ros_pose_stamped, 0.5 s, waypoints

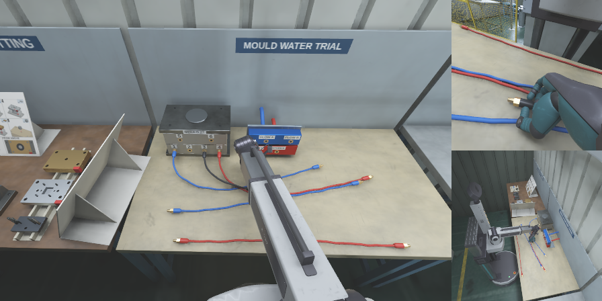R 544 2 2, 15 -45 -88, -99 -6 -13, 3, tips 18 32 104, 18 64 104, 6 36 87, -9 31 78, -19 32 71. Base. Camera 32 173 823, 66 1 -75, 2 -100 0
pose: {position: {x: 0.5445, y: 0.0018, z: 0.0020}, orientation: {x: 0.696, y: -0.676, z: 0.214, w: 0.113}}
gripper: {position: 0.0034}
thumb: {thumb_x: 0.0176, thumb_y: 0.0319, thumb_z: 0.1039}
index: {index_x: 0.0180, index_y: 0.0643, index_z: 0.1043}
middle: {middle_x: 0.0063, middle_y: 0.0363, middle_z: 0.0872}
ring: {ring_x: -0.0089, ring_y: 0.0311, ring_z: 0.0776}
little: {little_x: -0.0187, little_y: 0.0321, little_z: 0.0705}
base: {forward: 0.0000, left: 0.0000, turn_left: 0.000}

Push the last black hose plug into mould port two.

pose: {position: {x: 0.5447, y: 0.0014, z: 0.0004}, orientation: {x: 0.695, y: -0.675, z: 0.220, w: 0.113}}
gripper: {position: 0.0000}
thumb: {thumb_x: 0.0195, thumb_y: 0.0526, thumb_z: 0.0927}
index: {index_x: 0.0223, index_y: 0.0441, index_z: 0.0920}
middle: {middle_x: 0.0063, middle_y: 0.0343, middle_z: 0.0832}
ring: {ring_x: -0.0088, ring_y: 0.0301, ring_z: 0.0736}
little: {little_x: -0.0167, little_y: 0.0311, little_z: 0.0665}
base: {forward: 0.0002, left: 0.0001, turn_left: 0.000}
